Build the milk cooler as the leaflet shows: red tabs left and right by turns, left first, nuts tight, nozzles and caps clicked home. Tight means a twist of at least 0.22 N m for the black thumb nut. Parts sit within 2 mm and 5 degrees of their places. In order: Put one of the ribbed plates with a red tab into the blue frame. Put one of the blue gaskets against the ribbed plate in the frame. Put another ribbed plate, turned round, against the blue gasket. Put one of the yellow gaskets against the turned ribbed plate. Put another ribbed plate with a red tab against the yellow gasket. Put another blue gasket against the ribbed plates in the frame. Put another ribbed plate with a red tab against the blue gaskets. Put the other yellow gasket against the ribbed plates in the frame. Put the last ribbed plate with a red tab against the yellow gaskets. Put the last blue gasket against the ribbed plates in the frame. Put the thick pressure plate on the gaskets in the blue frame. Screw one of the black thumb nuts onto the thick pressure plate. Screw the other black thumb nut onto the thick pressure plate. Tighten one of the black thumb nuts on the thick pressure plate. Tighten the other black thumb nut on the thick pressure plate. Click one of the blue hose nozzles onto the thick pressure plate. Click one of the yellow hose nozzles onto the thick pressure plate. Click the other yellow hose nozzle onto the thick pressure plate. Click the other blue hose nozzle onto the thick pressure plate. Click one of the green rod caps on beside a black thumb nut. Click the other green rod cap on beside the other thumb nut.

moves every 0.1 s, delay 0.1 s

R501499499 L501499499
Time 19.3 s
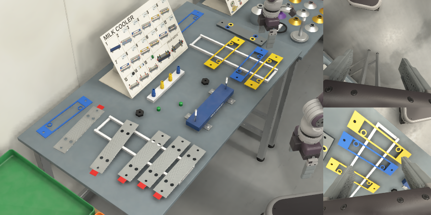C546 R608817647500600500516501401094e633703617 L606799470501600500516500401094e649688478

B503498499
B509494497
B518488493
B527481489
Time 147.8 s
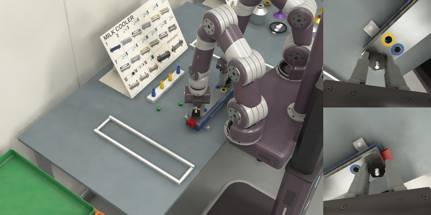C546 R565843609499600500583500555034e586720601 L531844562500600500600500497033e543719546

R501500500500525500500 L501499499500526500500
R501500500500546500500 L501499499500545500500
R501500500500554500500 L501499499500553500500
R501500500500555500500 L501499499500555501500
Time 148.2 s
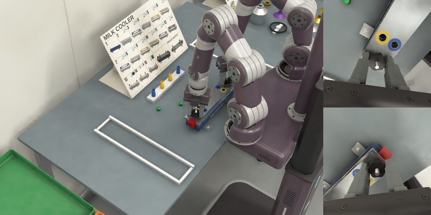C546 R565843609499600500597501523034e586720601 L532844562501600499593499462033e543720546

R501500500500555500500 L501499499500555501500
R501500500500555500500 L501499499500555500500
R501500500500556500500 L501499499500555500500
R501500500500555500500 L501499499500555500500
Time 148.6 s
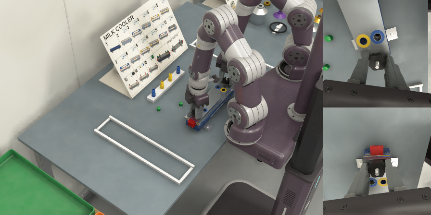C546 R565843609499600500582501443034e586720601 L532844562500600499535499406033e543720547

R501500499500555500500 L501499499500555500500
R501500499500555501500 L501499499500554500500
R501500499500554501500 L501499499500554500500
R501500499500555500500 L501499499500554500500
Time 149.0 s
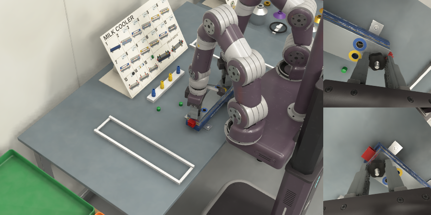C546 R565843609499600500513500401034e586720601 L532844562500600499454499411033e543720547

R501500499500555500500 L501499499500554500500
R501500499500554500500 L501499499500555500500
R501500499500554500500 L501499499500555500500
R501500499500555500500 L501499499500554500500
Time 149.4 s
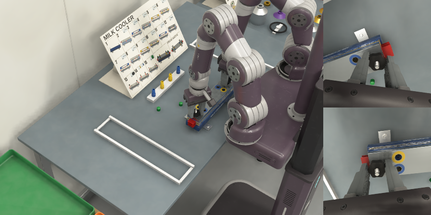C546 R565843609499600500436500423034e586720601 L531844562500600499403500474033e543719547

R501500499500555500500 L501499499500554500500
R501500499500555500500 L501499499500554500500
R501500499500555500500 L501499499499555500500
R501500499500554501500 L501499499499555500500
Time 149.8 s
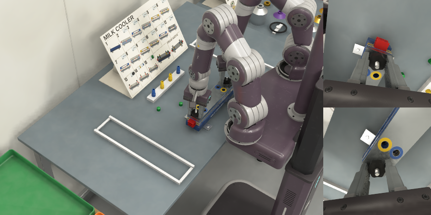C546 R565843609499600500400499496034e586720601 L531844562500600500415500553033e543719547

R501500499500554501500 L502499499499555500500
R501500499500555500500 L502499499500554500500
R501500499500555500500 L502499499499554500500
R501500499500555501500 L502499499499555500500
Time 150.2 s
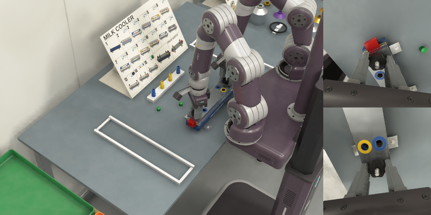C546 R565843609500600500430499571034e586720601 L531844562500600500482500598033e542719547

R501500499500555501500 L502499499499555500500
R500500499500550501500 L502499499499550500500
R500500499500529501500 L501499499499529500500
R500500499500509501500 L501499499499509500500
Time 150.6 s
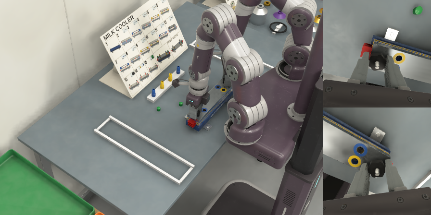C546 R565843609500600500503500600034e586720601 L531844562500600500558500581033e542719548

hold
hold
R501500499500500500510 L501499499500500500510
hold
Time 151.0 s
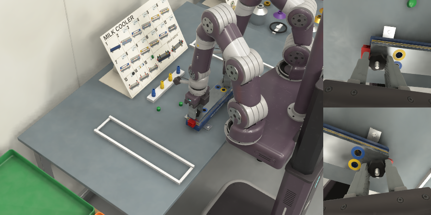C546 R565843609499600500511500599034e586720601 L531844562500600500565500576033e542719548

hold
R500499500
R500499500500495501500 L501499500500495500500
R500499499500475501500 L501499500500475500500
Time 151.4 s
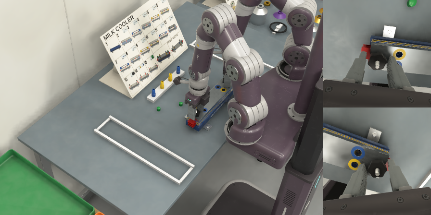C546 R565843609499600500511500599044e586720601 L532844562500600500565500576043e542719548

R501499499500455500500 L501499499500455500500
R501499499500446500500 L501500499500446500500
R501500500500445500500 L500500499500446500500
R501500500501445500500 L501499499500446500500
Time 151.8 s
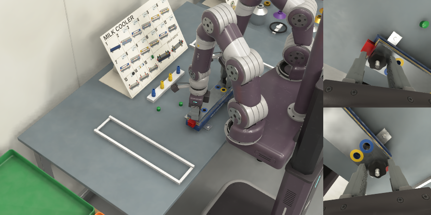C546 R565843609499600500456500590044e586720601 L532844562500600500513500599043e542719548

R501499499501445500500 L501499499500445500500
R501499499500446500500 L501499500500446500500
R501499499500446500500 L501500500500446500500
R501500500500446500500 L501500499500446500500
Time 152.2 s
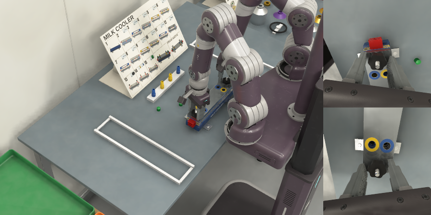C546 R565843609499600500404499527044e586720601 L532844562500600500436500577043e542719548

R501500500500445500500 L501499499500445500500
R501499499500445500500 L501499499500445500500
R501499499501445500500 L500499499500446500500
R501499499501445500500 L500499499500446500500
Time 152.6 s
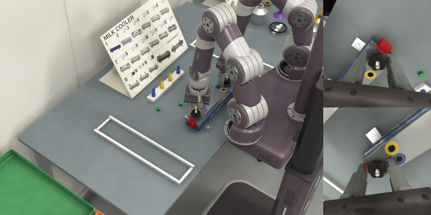C546 R565843609499600500415499447044e586720601 L532844562500600499400500505043e542719548

R500499499500445499500 L501499500500445500500
R500499500500446499500 L501500500500445500500
R501500500500446500500 L501500500501445500500
R501500500500446501500 L501499500501446500500
